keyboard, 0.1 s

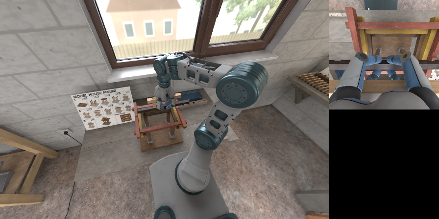R -1 505 430, 0 100 0, -86 0 52, 25, tips 0 -22 157, 22 0 157, 0 22 157, -22 0 156. Base. Head -14 52. Camera 827, 0 78 62, 100 0 0

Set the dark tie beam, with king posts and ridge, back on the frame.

> a8 f3 s4 x15
